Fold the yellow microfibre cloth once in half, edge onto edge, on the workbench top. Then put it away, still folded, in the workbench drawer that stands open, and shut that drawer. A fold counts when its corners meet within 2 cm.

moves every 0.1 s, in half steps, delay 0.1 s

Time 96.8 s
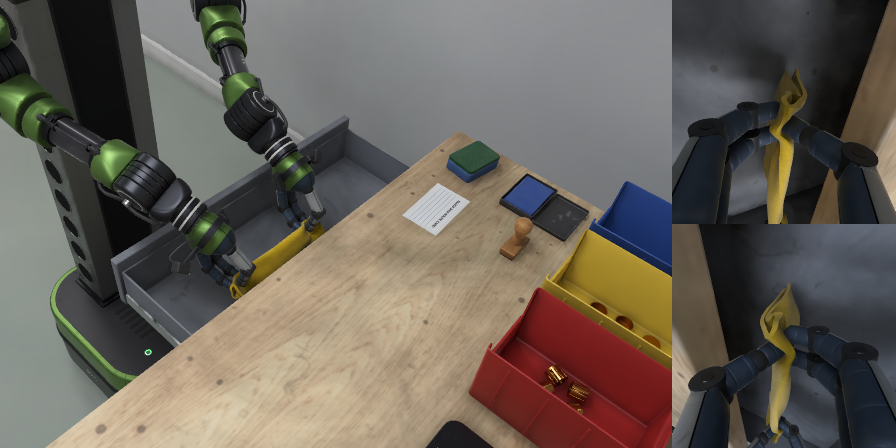C546 R479714419541591493420539546000t500493641i512509644m488508644e370653476 L509715454530592474570461440000t500506641i512490644m488491644e454654560

R490520510500500503500 L490520510
R489520512 L489520512503500502500
R485518514503500502500 L485518514502500504500
R481516516504498505500 L482516514504500505500
R480514517507496508500 L480514517505500506500
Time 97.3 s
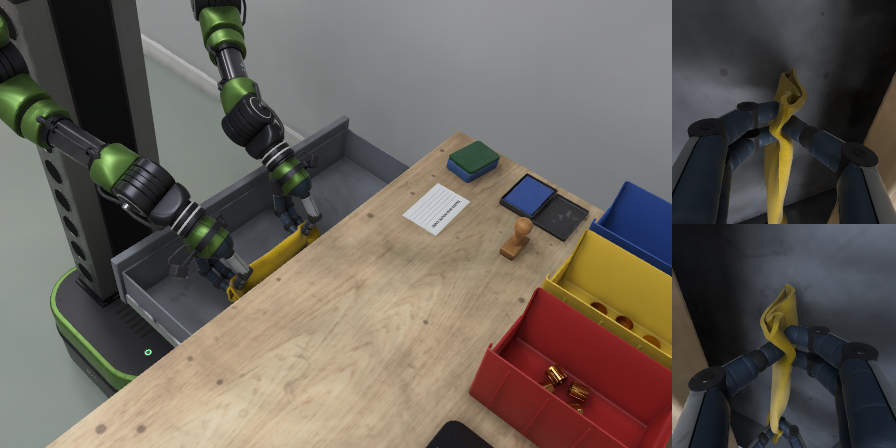C546 R477718421540592493420538546000t500493641i512509644m488508644e370653476 L507719456529593476571463440000t500506641i512490644m488491644e454654560

R480512517507496508500 L481512519507500508500
R480512517507498508500 L481514519507500508500
R480514517507498508500 L481516519507500508500
R481516516504498508500 L480518517505500506500
R481518516504498508500 L483518517505500506500i500521490
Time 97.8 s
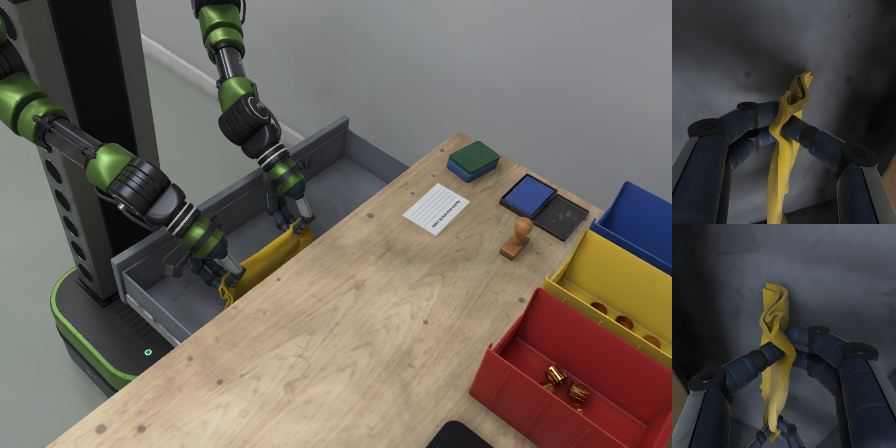C546 R473722424534594499417531546000t500493641i512509644m488508644e368653477 L503723460523595481573470439000t500506641i512490644m488491644e454654562

R483518517504498508500 L483518517505500506500
R483520517504498508500i500480490 L484518515505500506500
R484522515504498508500 L484520515505500506500t500477486
R484522515502498507500m500481490 L485520514505500506500
R485522514504500505500 L483522513505500506500
